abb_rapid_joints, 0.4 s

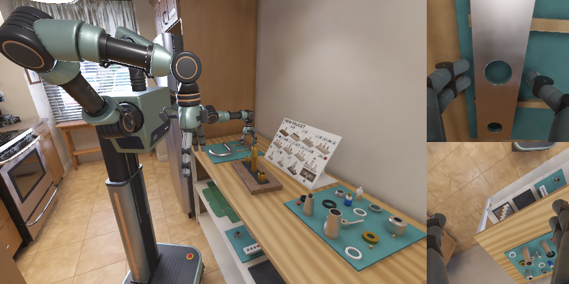R joints 5 139 119 -43 74 109, 380 -365 1253, 0 0 -100, 0 100 0, 126, tips 0 -75 146, 12 74 147, -12 74 147. L joints 49 39 29 25 -86 -7, 533 625 887, 0 0 -100, -90 -45 0, 69, tips 0 44 146, 12 -42 147, -12 -42 146. Torso joints 763. Base. Camera 524 -860 1498, -16 92 -37, 99 16 -5
T_ROB_R: MoveAbsJ [5.1,139.0,118.6,-42.9,73.6,109.1], vmax, fine, tool0;
T_ROB_R: g_MoveTo 126.1;
T_ROB_R: Set_thumb [0.0,-74.9,145.6];
T_ROB_R: Set_index [11.5,73.6,146.7];
T_ROB_R: Set_middle [-11.5,73.6,146.7];
T_ROB_L: MoveAbsJ [49.1,39.4,29.3,24.9,-85.8,-7.3], vmax, fine, tool0;
T_ROB_L: g_MoveTo 68.8;
T_ROB_L: Set_thumb [0.0,43.5,145.5];
T_ROB_L: Set_index [11.5,-42.3,146.7];
T_ROB_L: Set_middle [-11.5,-42.3,146.4];
Set_torso [762.6];
Set_base [0.0,0.0,0.0];

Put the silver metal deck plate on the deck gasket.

T_ROB_L: g_MoveTo 52.6;
T_ROB_L: Set_thumb [0.0,34.8,145.5];
T_ROB_L: Set_index [11.5,-33.7,146.7];
T_ROB_L: Set_middle [-11.5,-33.7,146.4];
Set_base [0.0,-0.1,0.0];
